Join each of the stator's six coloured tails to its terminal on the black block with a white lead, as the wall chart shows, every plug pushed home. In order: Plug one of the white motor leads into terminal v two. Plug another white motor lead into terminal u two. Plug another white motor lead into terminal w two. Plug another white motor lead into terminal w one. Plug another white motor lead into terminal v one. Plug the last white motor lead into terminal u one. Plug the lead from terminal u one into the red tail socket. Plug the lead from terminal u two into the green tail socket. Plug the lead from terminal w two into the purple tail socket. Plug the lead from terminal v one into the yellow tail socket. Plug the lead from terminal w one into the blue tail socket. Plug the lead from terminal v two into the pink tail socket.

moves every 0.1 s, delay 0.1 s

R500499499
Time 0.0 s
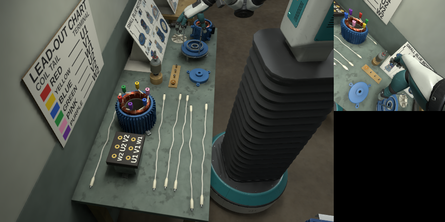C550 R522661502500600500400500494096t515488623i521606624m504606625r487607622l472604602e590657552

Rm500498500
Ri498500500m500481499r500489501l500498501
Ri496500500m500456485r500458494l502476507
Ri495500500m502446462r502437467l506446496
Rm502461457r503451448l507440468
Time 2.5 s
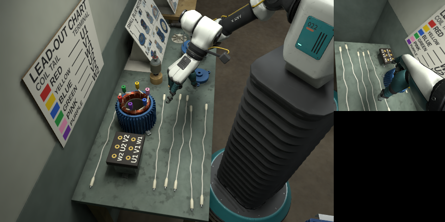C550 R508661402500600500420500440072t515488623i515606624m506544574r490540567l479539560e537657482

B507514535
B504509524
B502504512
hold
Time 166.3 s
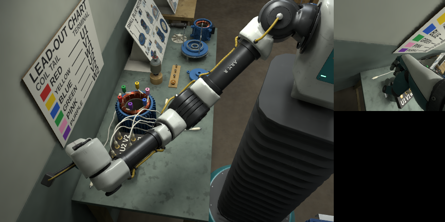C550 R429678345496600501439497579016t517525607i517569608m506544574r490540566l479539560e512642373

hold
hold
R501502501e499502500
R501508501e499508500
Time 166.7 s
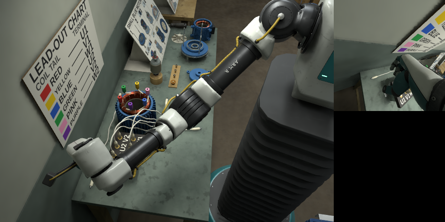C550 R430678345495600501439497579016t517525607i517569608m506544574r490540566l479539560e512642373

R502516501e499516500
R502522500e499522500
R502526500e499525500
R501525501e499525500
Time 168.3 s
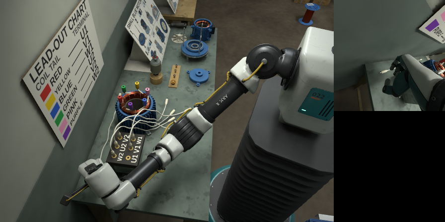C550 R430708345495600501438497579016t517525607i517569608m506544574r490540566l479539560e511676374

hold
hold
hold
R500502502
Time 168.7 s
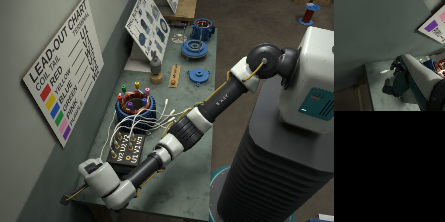C550 R430708345495600501438497579016t517525607i517569608m506544574r490540566l479539560e511675374

R499504505
R498508510500499500500
R496511513501498500500
R495515515501498499500
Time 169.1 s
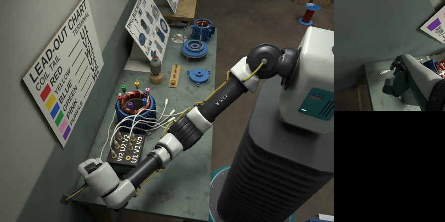C550 R429710346495600500438497579016t517525607i517569608m506544574r490540566l479539560e511675376

R495516515
R496518514500499499500
R497518513
R498517510501499500500
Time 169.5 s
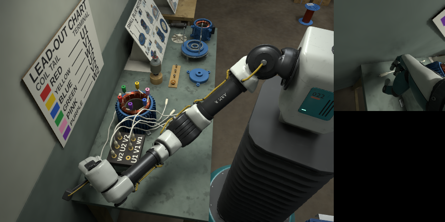C550 R427717352497600501437497577016t517525607i517569608m506544574r490540566l479539560e510677380

R499516507
R500512503
R500507502
hold
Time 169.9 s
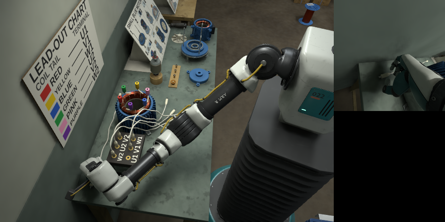C550 R426724355497600502436496577016t517525607i517569608m506544574r490540566l479539560e511678381

hold
hold
R500500500
R499502499
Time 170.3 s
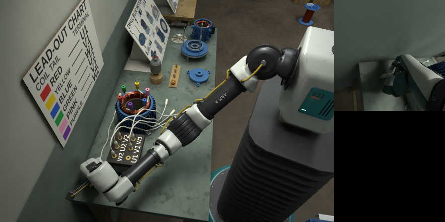C550 R425725355497600502436496577016t517525607i517569608m506544574r490540566l479539560e511678381

R499504498
R500504498
R501505499
R501504500
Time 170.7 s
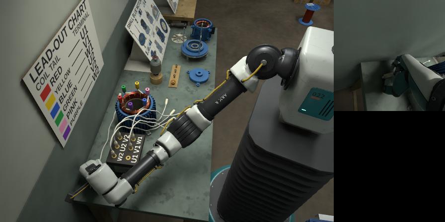C550 R425727354497600502436496577016t517525607i517569608m506544574r490540566l479539560e511677379

R502503501
R501501501
R501501501
hold
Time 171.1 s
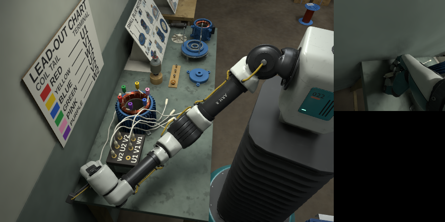C550 R424729354497600502436496577016t517525606i517569608m506544574r490540566l479539560e511677378

hold
hold
Rt500505500i500495500
R501500501
Ri500495500
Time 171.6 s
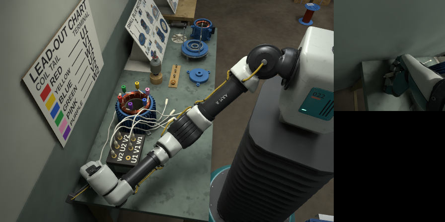C550 R424729354497600502436496577013t517527606i517567608m506544574r490540566l479539560e511677378

Ri501495500
R502500501i501495500
Rt501502500i501495500
Rt500503500i500495500
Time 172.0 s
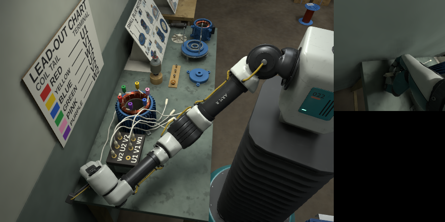C550 R424729354497600502436496577007t517530606i518561608m506544574r490540566l479539560e511677378

Rt500504500i499500500
Rt501500500i500499499
Rt501502499i501497498m500500497r500500498l500500498
Rr500500497
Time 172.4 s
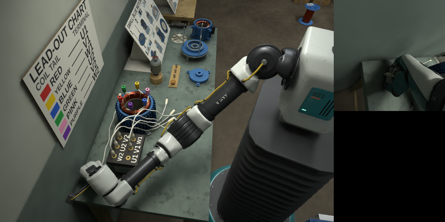C550 R424729354497600502436496577004t517532606i518559607m506544574r490540566l479539560e511677378

Rt500502500i500496499m500500497r500500497l500500497
Rt500502500m500500497r500500497
Ri500496499m500500497r500500497l501500498
R502499500t500505498i501494497m500500497r500500497l501501498
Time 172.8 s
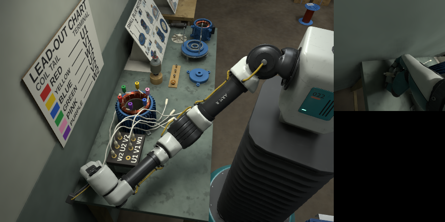C550 R424729354497600502436496577002t518534606i518558607m506544570r490540562l479539556e511677378

R502498498499499501500t501507497i502491496m500500497r500500497l500501498
R503498495499497501500m500500497l500500498
R504497493498495502500t501508497i502491496m500500497r500501497l500500498
R505497491497493502500t500509496i501491496m500500497l500501498
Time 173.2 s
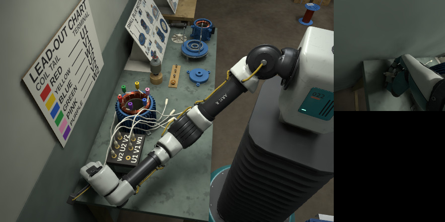C550 R425729353496600501434496575001t518534606i519556607m506544566r490540559l479540554e512677379

R505497492497492503500m500501498l500501498
R504497492497491503500
R504498492497490503500m500501499r499501499l500501499
R503498493497491503500
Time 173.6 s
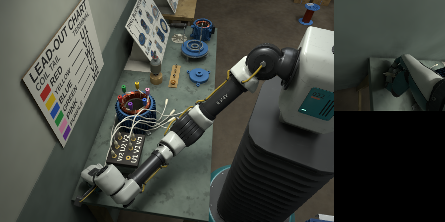C550 R426729349492600496426497567001t518535606i519556608m506545563r490541557l479541552e514681383

R503498494497492503500
R503498495497494502500
R502498497498496502500
R501498499499498501500
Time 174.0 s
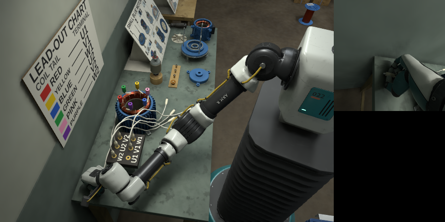C550 R427729347490599492420497559001t517535606i519556608m506545563r490542556l478542551e515683387

R501499500t501508496r500501499
Rt500503498i500496498
Rt500499500i500501500r500499500
Rt500497500i500502500r500499500
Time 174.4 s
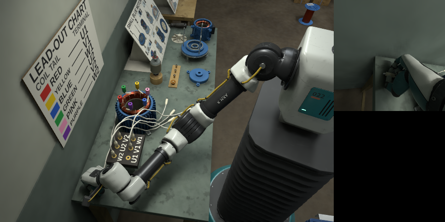C550 R426729346489599491419496559001t518534606i518557608m506545563r490543556l478542551e515684388

Rt500495502i500504500
Rt499491501i499510500m500499504r500500503l500499501
Rt499490501m500498507r500499503l501498505
Rt499491501i499505500m500498507r500499507l500499503
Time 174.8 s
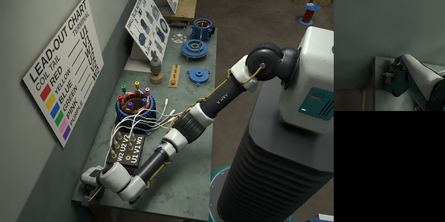C550 R426729346489599491419496559011t517528606i518565608m506544565r490541558l478541552e515684388

Rt500494500m500500506l501498503
Rm500501504r500500503l501498503
Rt500499500m500501503r500500502
Rr500500502l500500502
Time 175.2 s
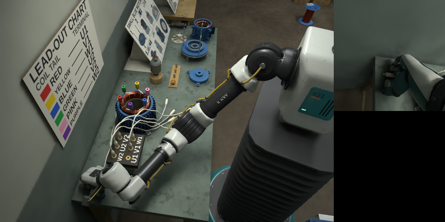C550 R426729346489599491419497559019t517522606i517567608m506544573r490540563l479538557e515684388

Rt500501500r500500502
Rt500501500l500500501
R501499501500499500500t500502500r500500501l500500501
R502498502499496501500
R502497503499493501500t500502501l500501501
R503498503499492501500
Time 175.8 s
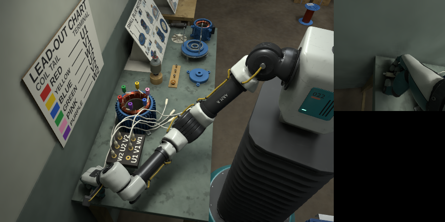C550 R427729346489599491418497557017t517524606i517567608m506544574r490540566l479538559e515684389

R503498502499493501500t500501501
R502500501499495501500m500500501
hold
hold
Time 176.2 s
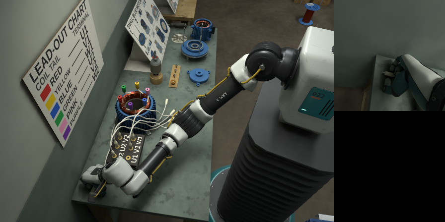C550 R427729347489599488413496549015t518526606i517567608m506544574r490540566l478539560e516685394

Rt499499501
Rt500505501i501495500
Rt500505500
Ri500494500
Ri500495500
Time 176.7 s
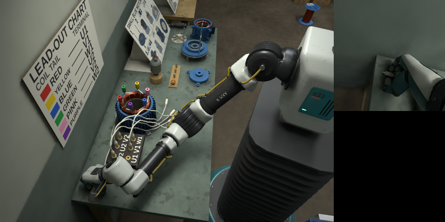C550 R427729347489599488413497548010t518528607i518564608m506544574r490540566l478539560e516685395

Rt500502500i501494499
Rt500502500i501494499
Rt500503501i501495500
Ri499500500
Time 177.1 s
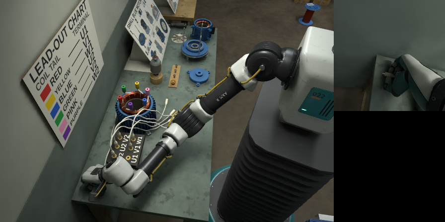C550 R427729347489599488413496548004t518531606i519557608m506544574r490540566l478539560e516685395

Rt500501500i500499499m500500499r500500499
Rt500503498i500497497m500500497r500500497l501500497
Ri501496498
Rt500503499i501495499m500500497r500500497
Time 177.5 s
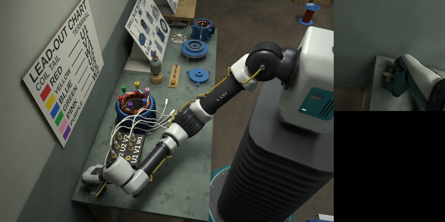C550 R427729347489599488413496548002t518533606i519556608m507544573r490540565l479539559e516685395

Rm500500497r500500497l500500498
Ri501496498m500500497l500500498
Rm500500497r500500497l500500498
Rm500500497l500501498
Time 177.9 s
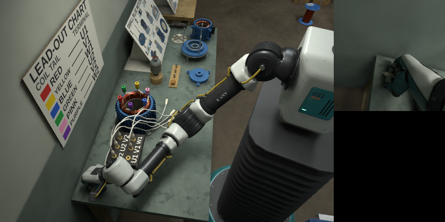C550 R427729347489599488413496549001t518534606i519556608m507544569r490540561l479539555e516685395

hold
Ri500496498m500500497r500501498l500501498
R501498500
R501495500
R501492500r500502499
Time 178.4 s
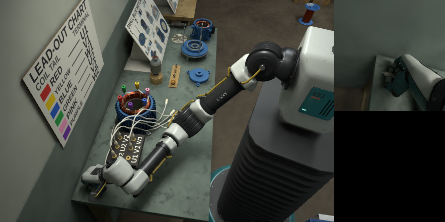C550 R427729347489599488413496549001t518534606i519556608m507544565r490541558l478541552e516685395

R501489500
R502487500
R501487500500500500500
R501487501
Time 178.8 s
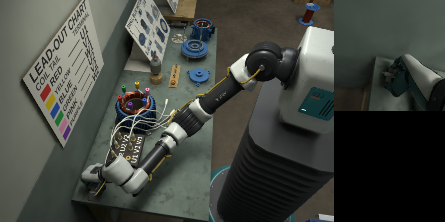C550 R427726347489599488413496549001t518534606i519556608m507544564r490543557l478541552e515685395

R501488500
R501490500
hold
hold
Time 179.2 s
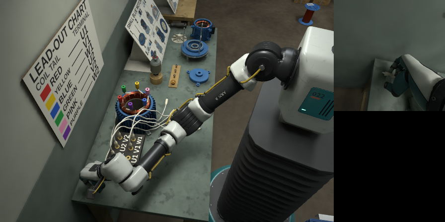C550 R427722347489599488413496549001t518534606i519556608m507544564r490543557l478541552e514684396

hold
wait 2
R502493499502499500500t500503498i501494497
R502487498504498500500t500508496i502490495m500500501r500500501
R502478496506496501500t501512493i503487492m500501500
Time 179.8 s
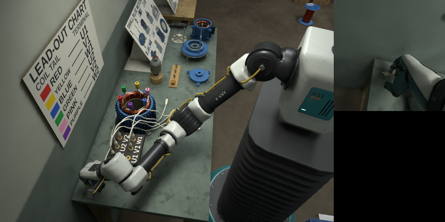C550 R427721347490599490412496548001t518534606i519556608m507544564r490543557l478541552e514684395

R502472495508494501500m500501499r500500499l500501499
R501467494510492502500t501512494i503488493
R500464494511492502500t500507497i502491496m500500498r499501498
R501465494512492502500t500506498i501493497
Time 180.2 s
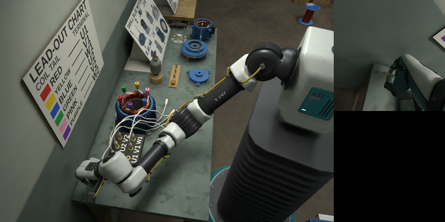C550 R427710345488599500409489539001t518534606i519555608m507545564r490543557l478542551e513682392

R501467494512492501500
R502471493513491501500
R502473493513490502500
R502475494514490502500
